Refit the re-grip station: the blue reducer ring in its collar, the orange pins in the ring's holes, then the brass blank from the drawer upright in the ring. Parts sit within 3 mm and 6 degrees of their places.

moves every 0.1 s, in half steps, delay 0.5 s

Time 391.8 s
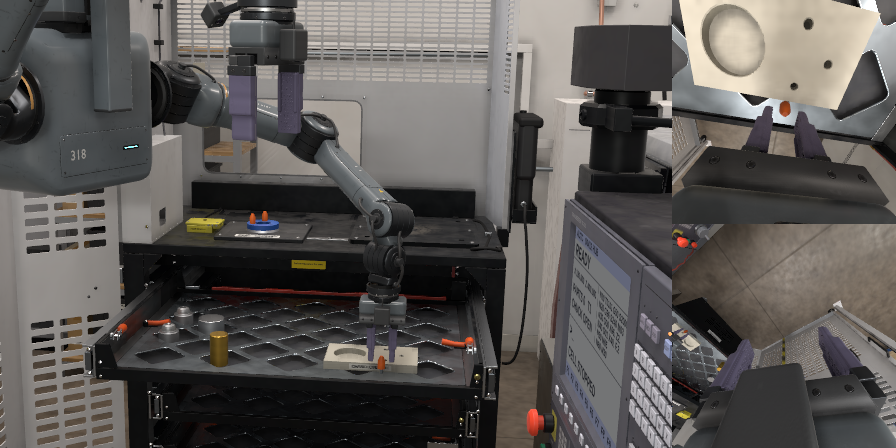C511 R483524512500600499454499411094e412463539 L529660683500600499599500489032e490548730

hold
hold
hold
hold
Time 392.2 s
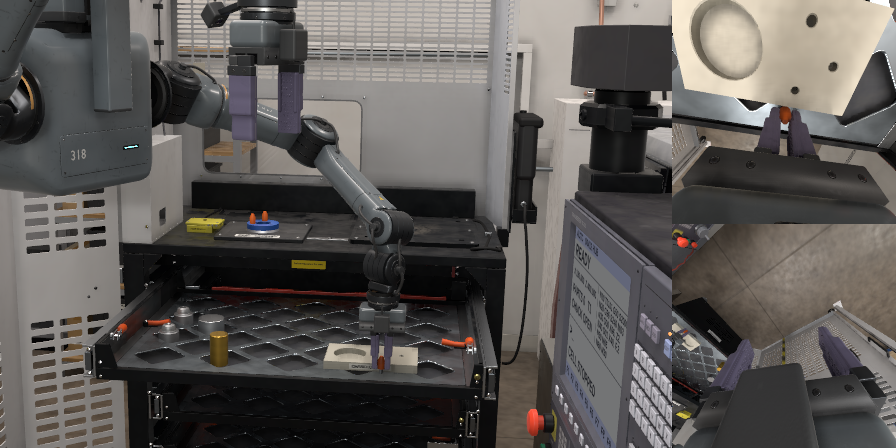C511 R483524512500600499454499411094e412463539 L529663683500600499599500489015e490550728

hold
L500476500
L498448503
L492430521e491456539
L481426540
L470438564
L462454582
L458464589500500500500
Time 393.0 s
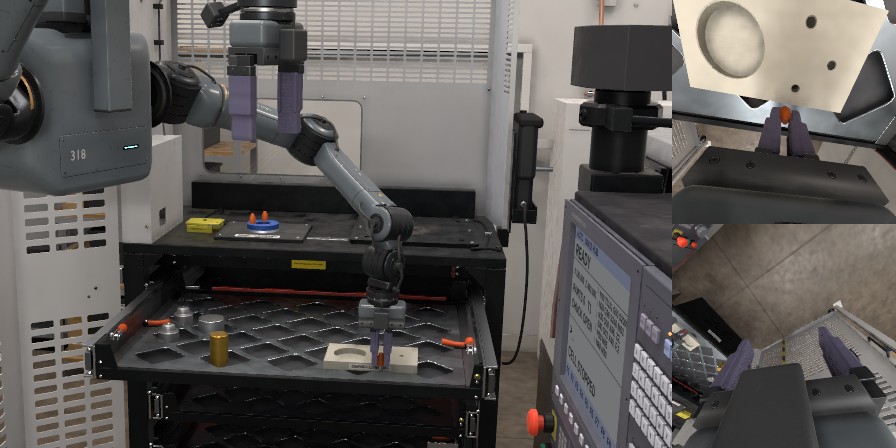C511 R483524512500600499454499411094e412463538 L529660683500600499599500489014e490549729

L458466589
L459466587
L458464589
L460464590
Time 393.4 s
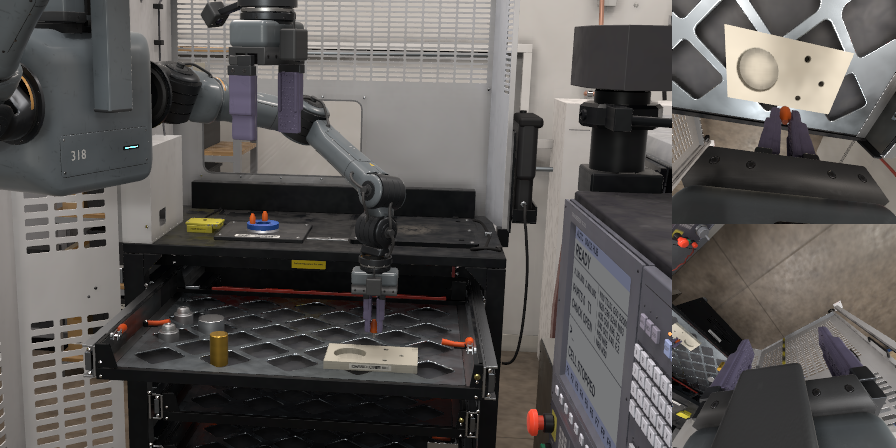C511 R483524512500600499454499411094e412463539 L524645694500600499599500489014e485539741

L461464588
L458464589
L455464594
L455466594e418462529
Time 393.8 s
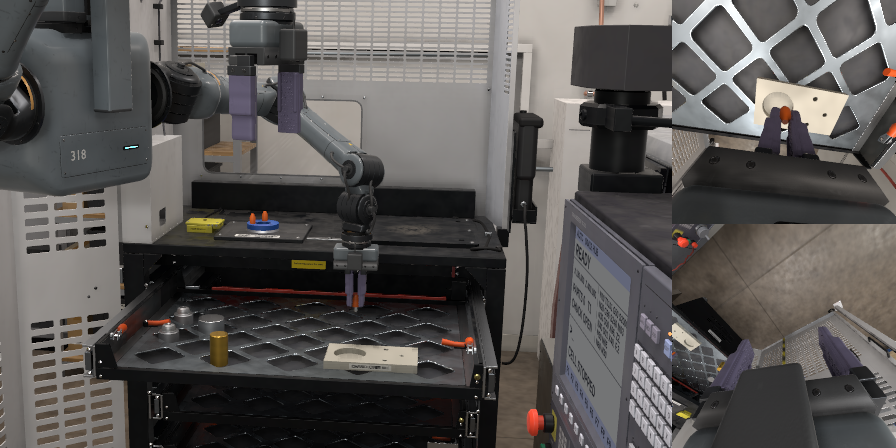C511 R483524512500600499454499411094e412463539 L515637714501600499599499489014e471530756

L459466592
L460466590
L460466593
L459466592
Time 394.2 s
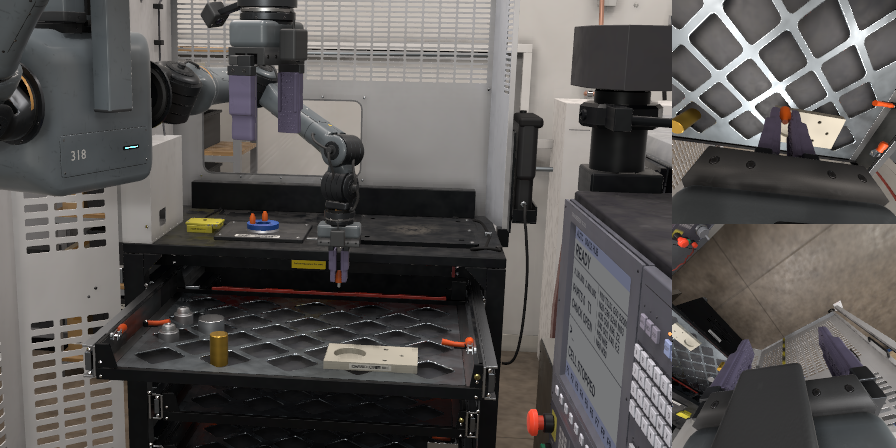C511 R483524512500600499454499411094e412463539 L505629734501600499599499489014e454520766

L459468592
L458470593e447474499
L457474595e453478498
L458478593e460482498
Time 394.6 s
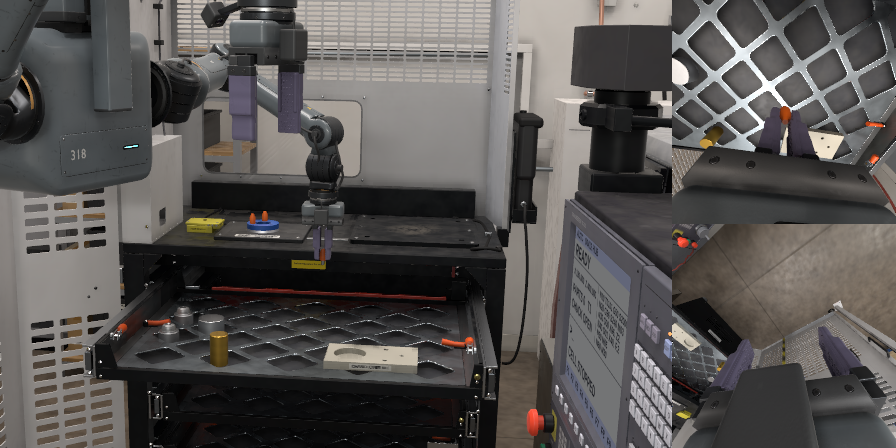C511 R483524512500600499454499411094e412463538 L496621755500600499599499489014e437512771

L459480592
L459482592
L455482594
L457484595
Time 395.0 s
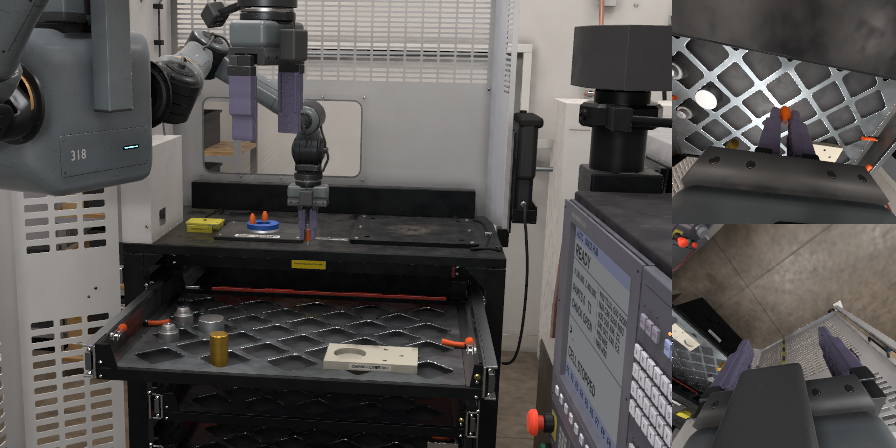C511 R483525512500600499454499411094e412463538 L486614775501600499599499489014e425505771

L457486595
L457486595
L455488594
L461496584
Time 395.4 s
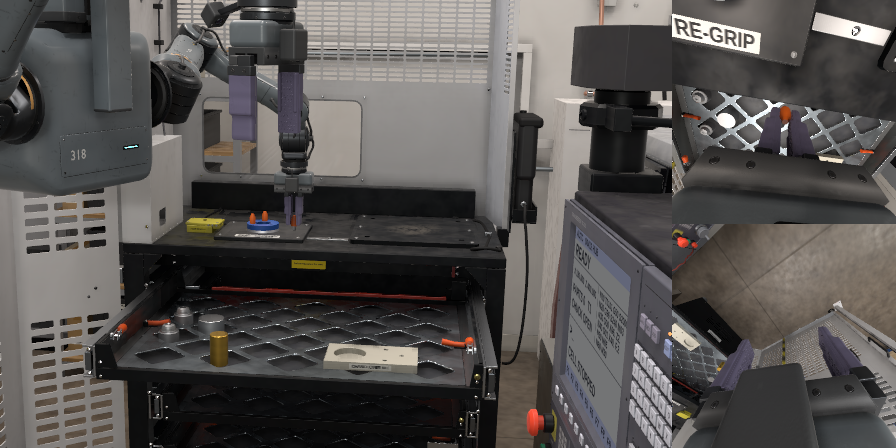C511 R483524512500600499454499411094e412463538 L476610796500600499599500489014e418501771

L468508567
L479522544
L491530520
L500522504
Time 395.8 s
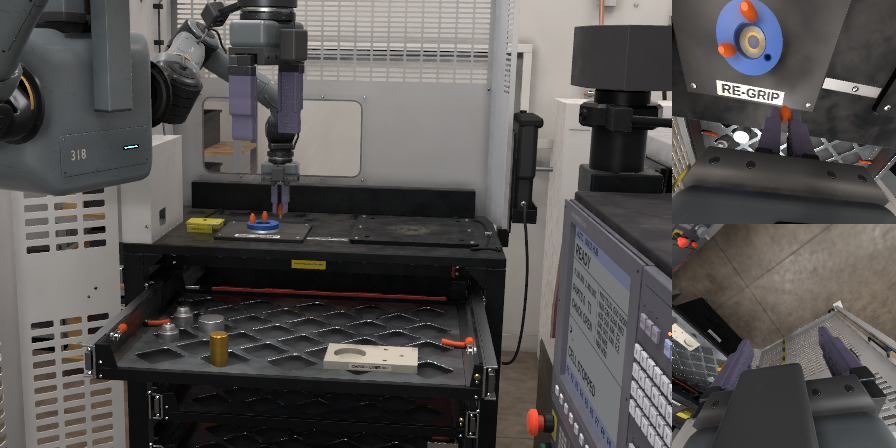C511 R483524512500600499454499411094e412463538 L466607817500600499599500489014e419499770

hold
L500500500
hold
hold
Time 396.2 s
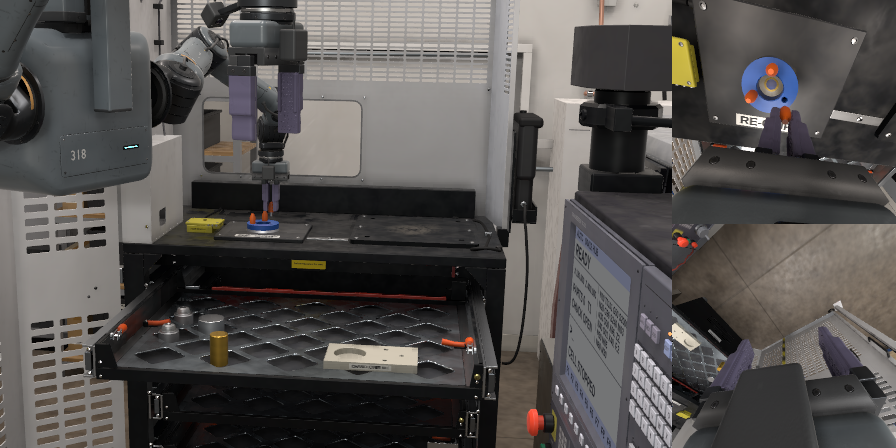C511 R483525512500600499454499411094e412463538 L460608829500600499599500489014e424503771

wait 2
L500504500
L500508500
L500510500
L500510500
L500512500
L500512500
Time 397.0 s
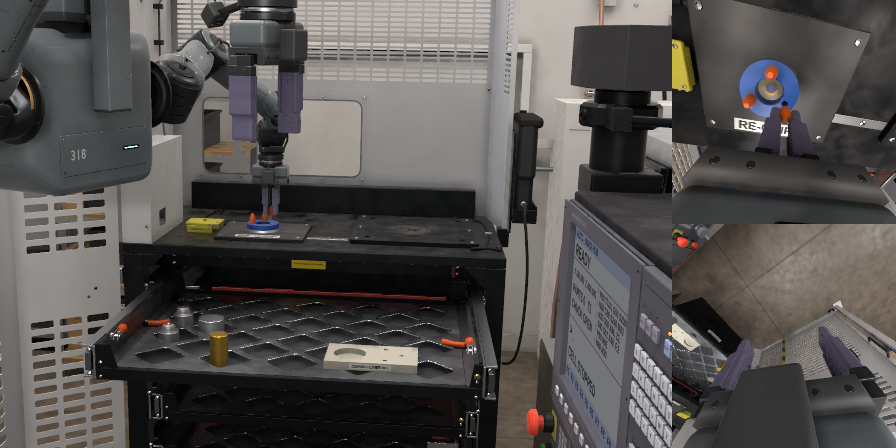C511 R483524512500600499454499411094e412463538 L460611830500600499599500489014e424505772

L500510500
L500510500
L500514500
L500512500
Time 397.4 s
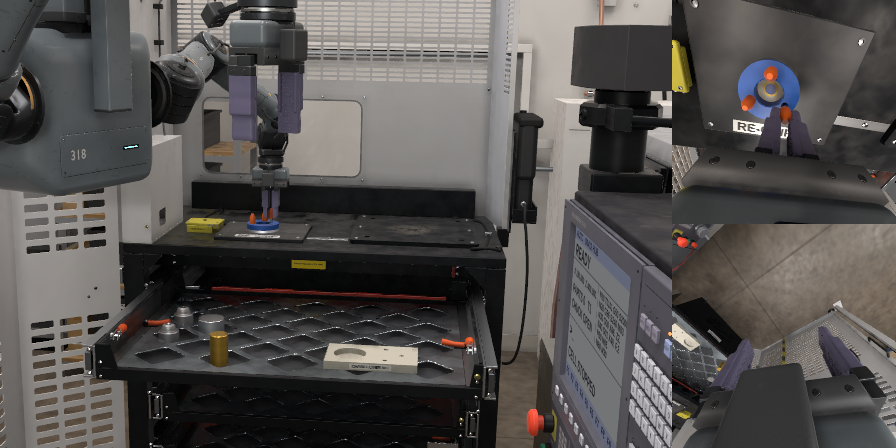C511 R483524512500600499454499411094e412463538 L460613830500600499599499489014e425506772

L500508500
L499504502
hold
hold
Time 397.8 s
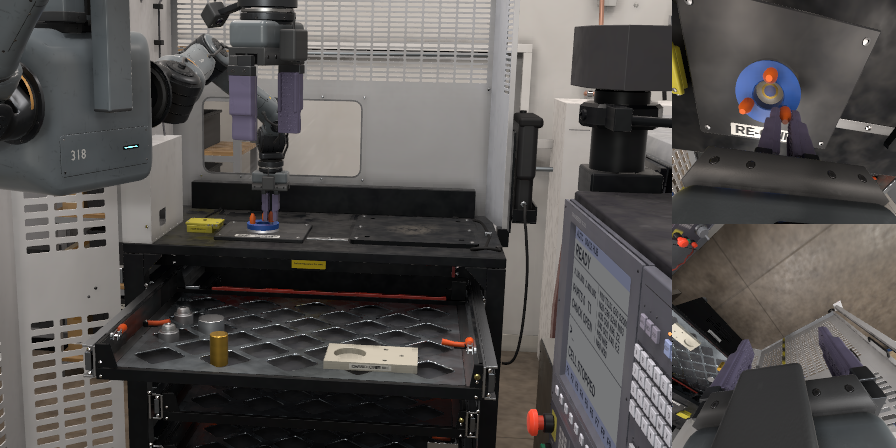C511 R483524512500600499454499411094e412463538 L460616830500600499599500489014e425508772

L500500500
hold
hold
hold
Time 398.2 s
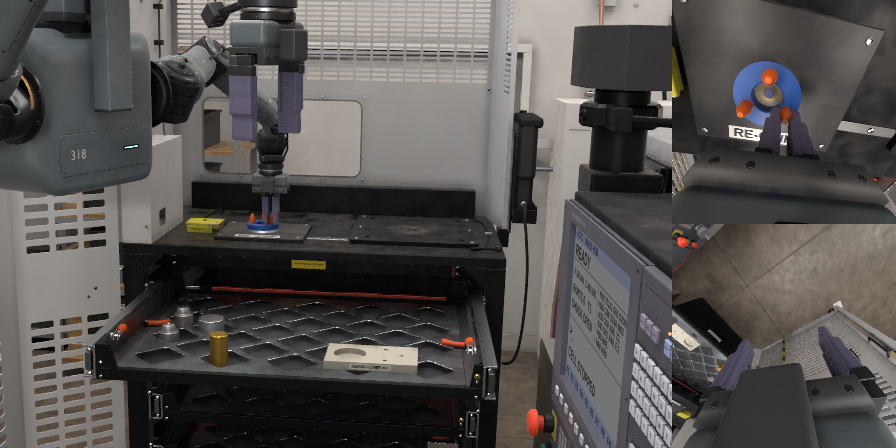C511 R483524512500600499454499411094e412463538 L460617830501600499599499489014e426509772

L500500500500500500514
L500500500500500500510
hold
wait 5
L498476499500500500508
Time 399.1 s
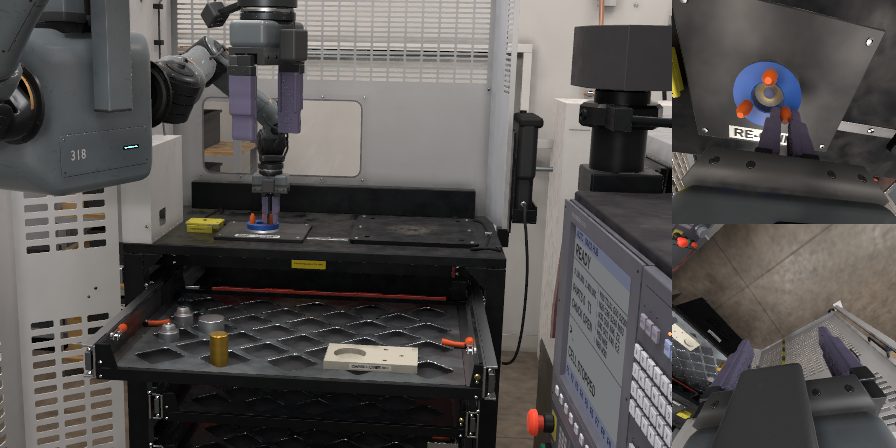C511 R483524512500600499454499411094e412463539 L460617830500600499599500489020e426509772

L497454494500500500539
L494454466
L489468431
L487488411
L485506401
L486514397
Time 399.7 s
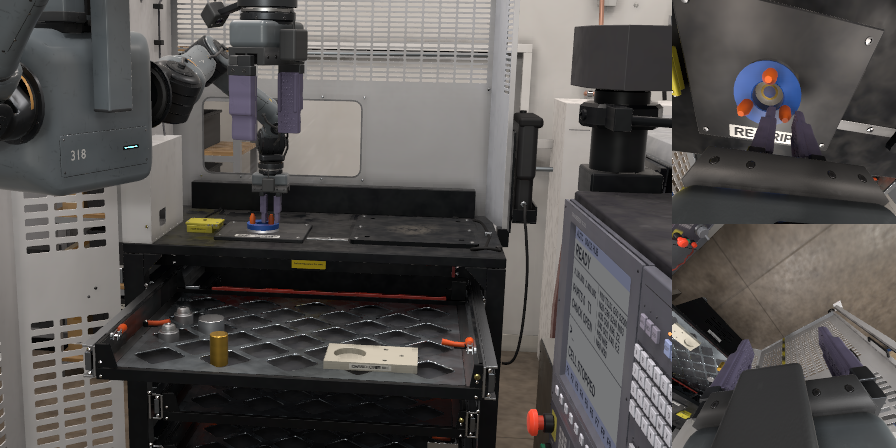C511 R483524512500600499454499411094e412463539 L460615830500600499599500489024e425507772

L486512400e446492490
L485514399
L484518396
L483522398
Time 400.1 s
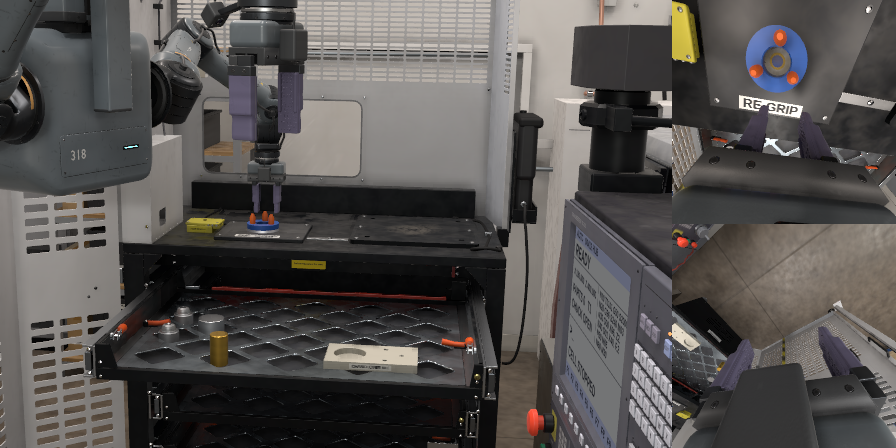C511 R483525512500600499454499411094e412463538 L458608817500600500599500489050e414498770

L485526399
L486530400
L485532401e513496501
L483534402
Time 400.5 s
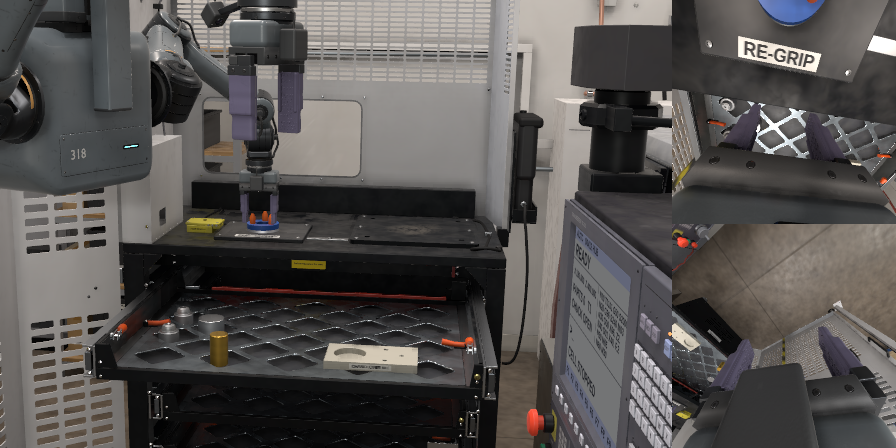C511 R483524512500600499454499411094e412463538 L455611795500600500599500489063e402495767

L480536403
L481538401
L484538400e531538518
L485536401e537546519
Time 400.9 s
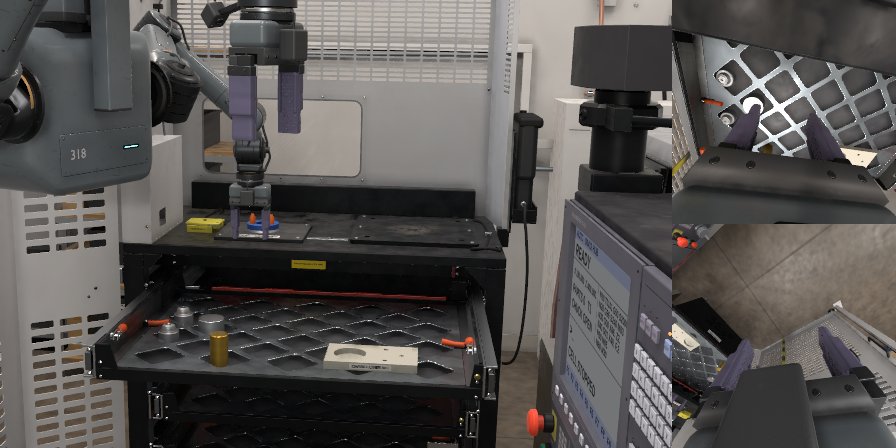C511 R483524512500600499454499411094e412463538 L451617772500600500599500489063e397495766

L487534402e553548519
L488534405e573554517
L488534405
L488534405e628552502
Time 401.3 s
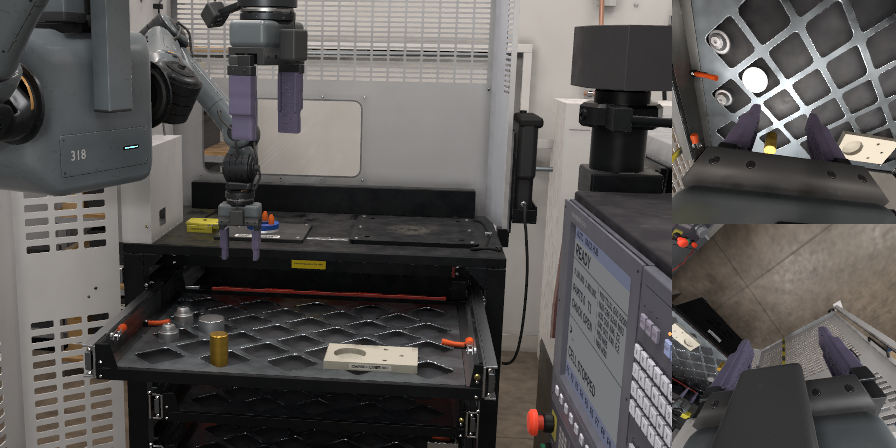C511 R483524512500600499454499411094e412463539 L448625750500600500599500489063e402497768

L486534409e652558489
L486538425e646560471
L490542446e626556462
L493542468e590546464
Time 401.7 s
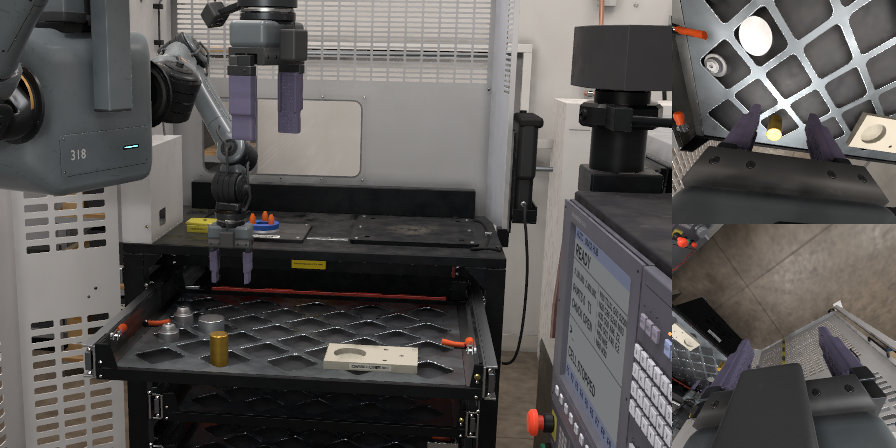C511 R483524512500600499454499411094e412463538 L445633728500600500599500489063e414508772

L497538485
L499522497
L503506499
L500500500
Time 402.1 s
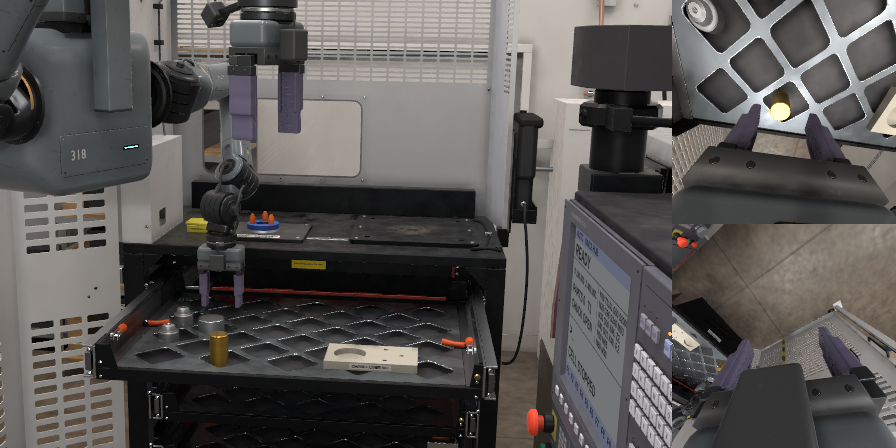C511 R483524512500600499454499411094e412463539 L442641709501600500599499489063e445521770

hold
hold
hold
L499512502
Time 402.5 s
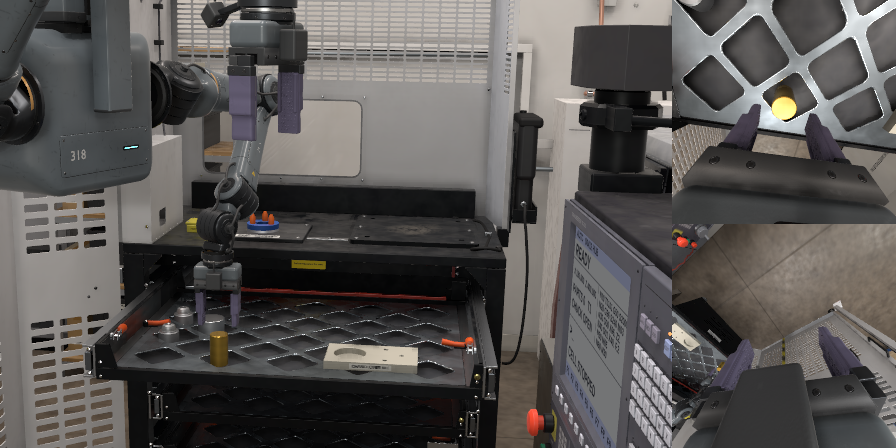C511 R483524512500600499454499411094e412463539 L441648704500600499599500489063e458529764

L499526502
L499532502
L499532502
L499530502
L500524500500500500460
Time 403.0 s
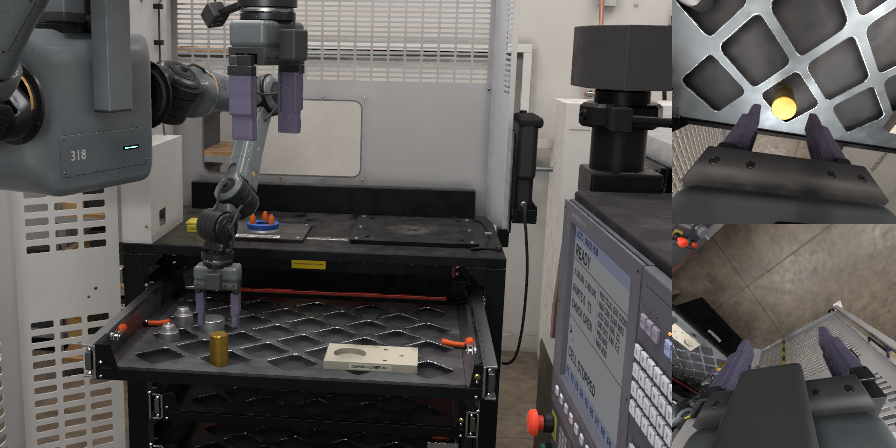C511 R483524512500600499454499411094e412463539 L441649704500600499599500489063e458529764

L499514502500500500460
L500506500500500500460
L500502500
hold
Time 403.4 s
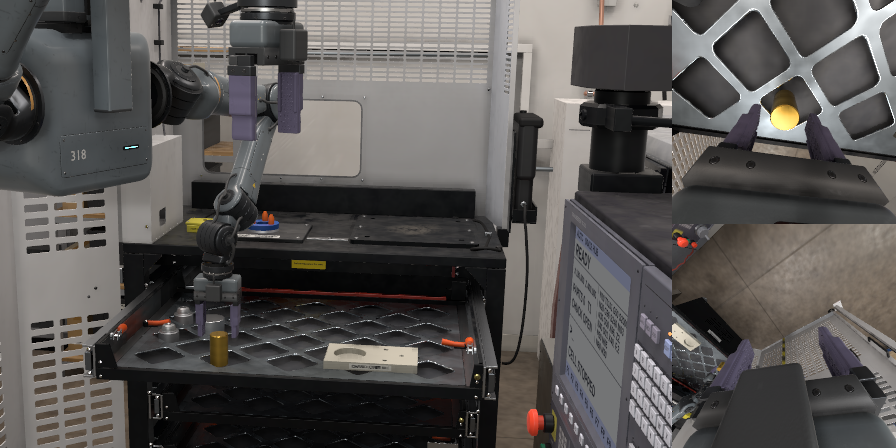C511 R483524512500600499454499411094e412463539 L441656705500600499599500489063e463533761

L500500500500500500460
L500500500500500500460
hold
hold
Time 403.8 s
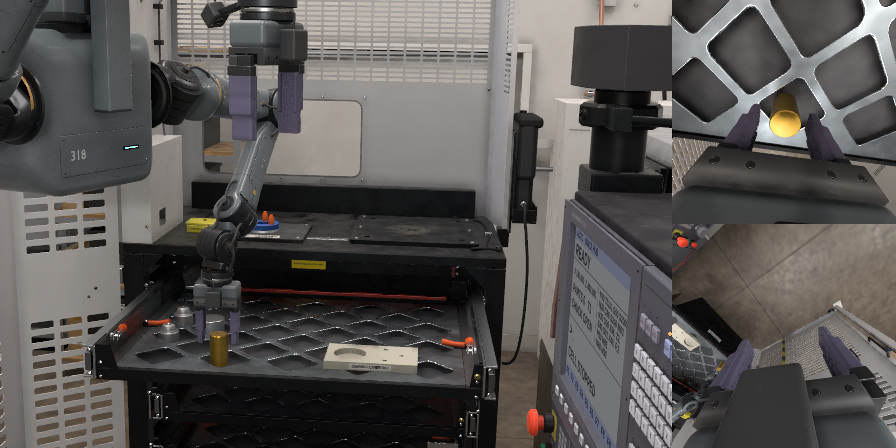C511 R483524512500600499454499411094e412463539 L441658705500600499599500489062e465536760

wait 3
L500476500
L502450504
L504424516
L505410535e417408544
L506420561e400392537
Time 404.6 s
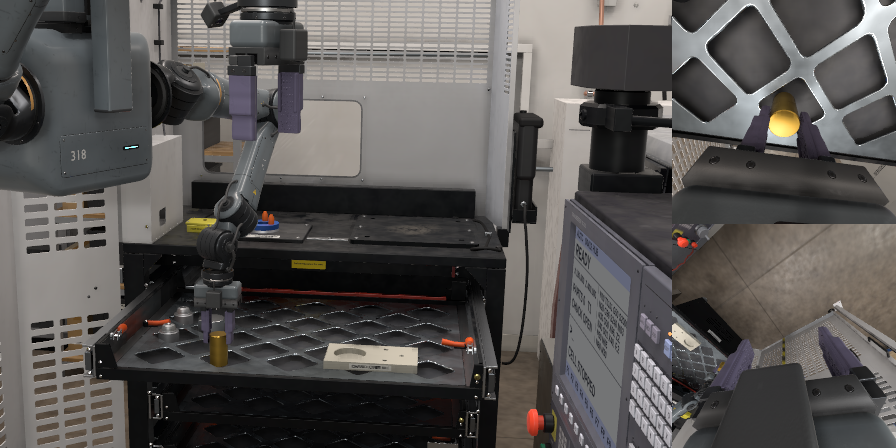C511 R483524512500600499454499411094e412463539 L441659705500600499599500489039e465536759

L507438585e389392524
L510448591e394402508
L511450592e405412493
L513452593e414418485
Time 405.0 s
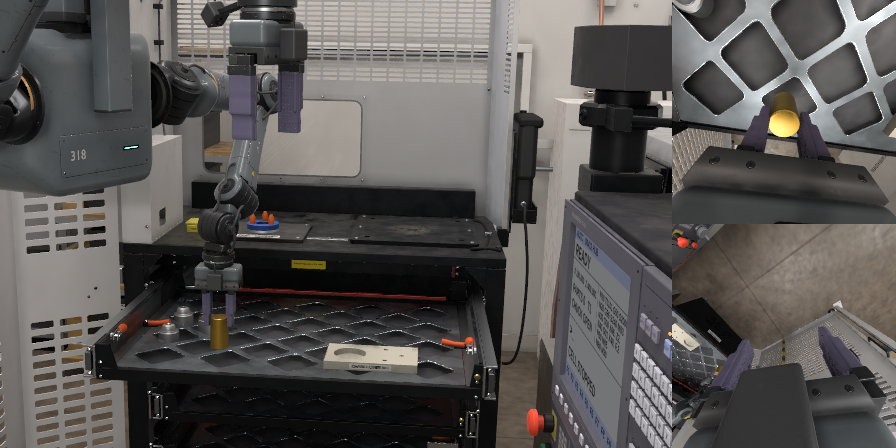C511 R483524512500600499454499411094e412463539 L441646707500600499599500489039e457527765

L513452593e425430478
L510450594
L510448591
L510448591
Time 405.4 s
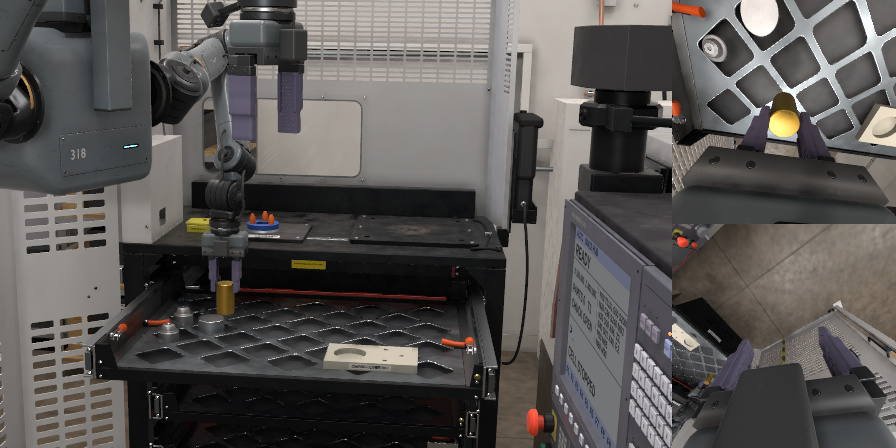C511 R483524512500600499454499411094e412463538 L443633725500600499599500489039e434504770

L511448589
L510450591e474468478
L510452594
L511454597
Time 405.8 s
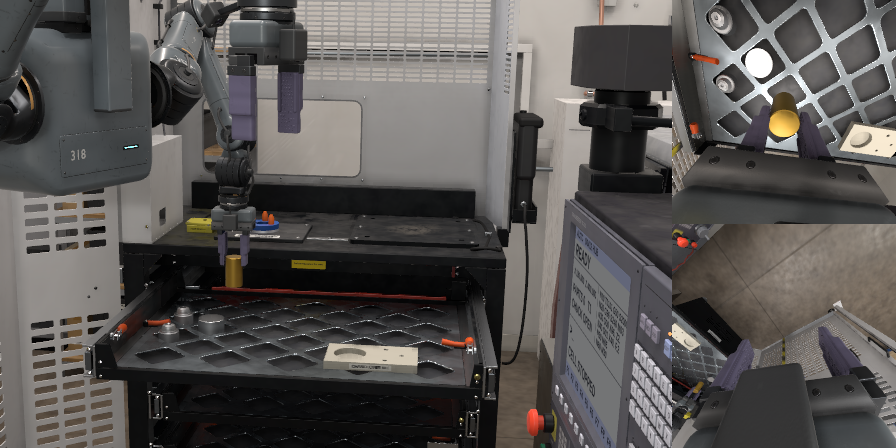C511 R483524512500600499454499411094e412463538 L445623746500600499599500489039e418487766

L513456598
L511458597
L511462597
L512466599
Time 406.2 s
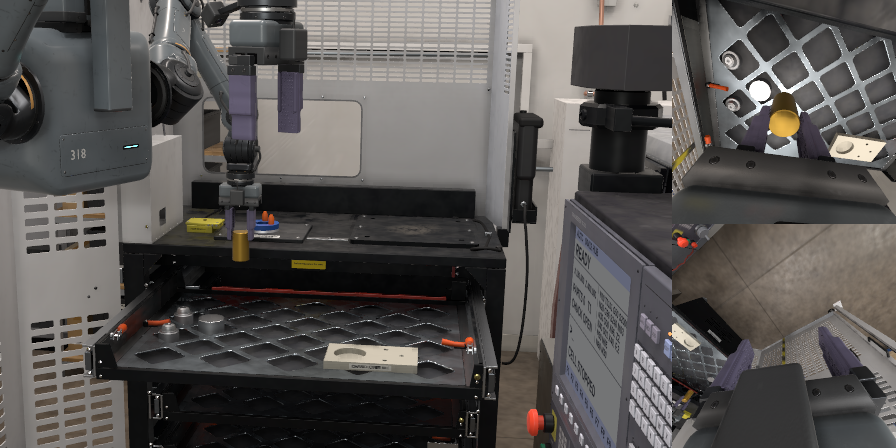C511 R483524512500600499454499411094e412463538 L447612766500600499599500489039e410478760

L512470599
L510472598
L507474599
L510474603
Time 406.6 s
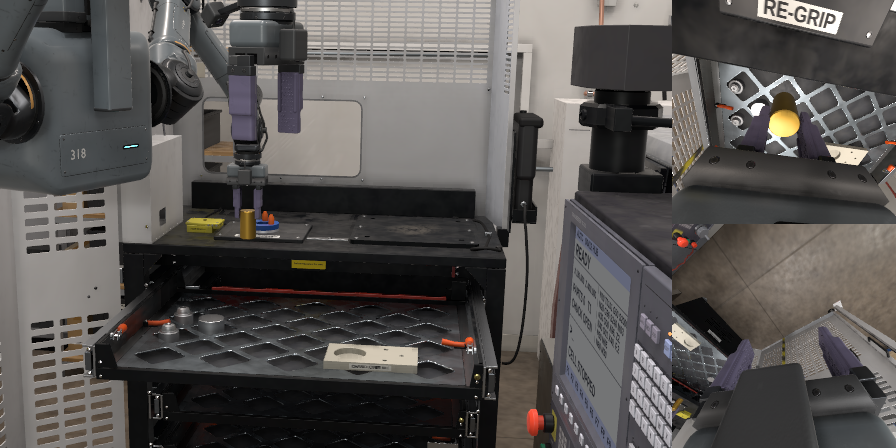C511 R483524512500600499454499411094e412463538 L449604787500600499599500489039e410474758

L513476602
L513480598
L508488586
L505504559
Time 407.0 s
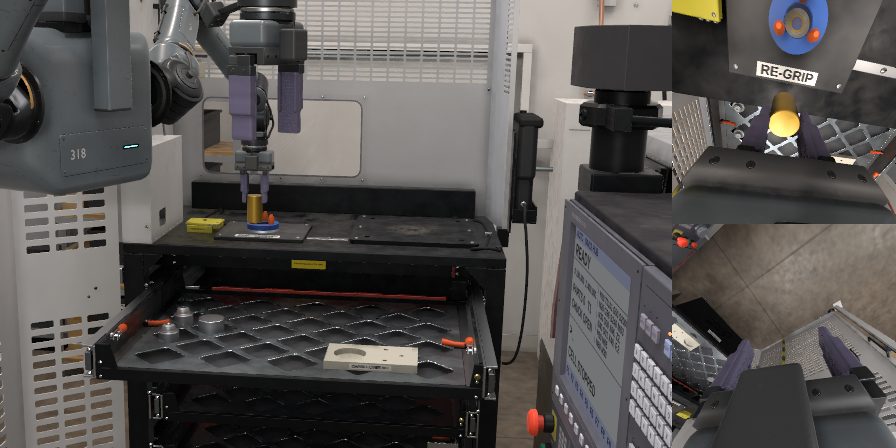C511 R483524512500600499454499411094e412463538 L452598809500600499599499489039e416477760

L504516533
L501512514
hold
hold
